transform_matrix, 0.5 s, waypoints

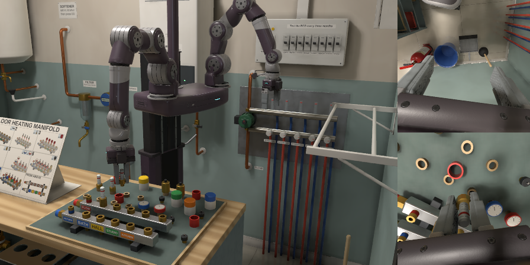R 167 -503 976, 0 0 -100, 52 85 0, 23. L 323 257 1153, 0 0 -100, 0 100 0, 94. Base. Camera 1166 -1248 1505, -62 73 -28, 76 65 0
right matrix: -0.854 0.520 -0.003 0.167 0.520 0.854 0.002 -0.503 0.004 0.000 -1.000 0.976; gripper: 0.023
left matrix: -1.000 0.000 -0.002 0.323 0.000 1.000 0.000 0.257 0.002 0.000 -1.000 1.153; gripper: 0.094
base: 0.000 0.000 0.000

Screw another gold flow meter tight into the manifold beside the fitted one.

right matrix: -0.939 -0.344 0.002 0.226 -0.344 0.939 0.002 -0.566 -0.002 0.001 -1.000 0.988; gripper: 0.000
left matrix: -1.000 0.000 -0.002 0.323 0.000 1.000 -0.001 0.257 0.002 -0.001 -1.000 1.153
